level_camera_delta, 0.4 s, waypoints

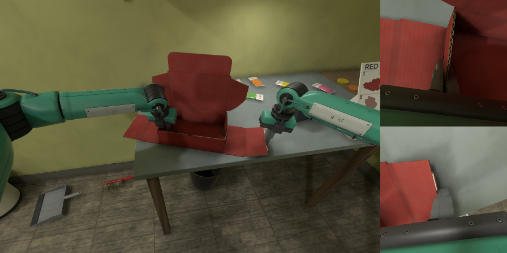R 306 508 475, -8 100 2, 98 9 -20, 0. L -100 510 554, 7 93 35, 98 0 -20, 4. Base. Head 5 43. Camera 527, 0 68 73, 100 0 0

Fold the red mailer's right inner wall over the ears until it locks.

R471486507510501524500 L503515501499500500502 B500500500
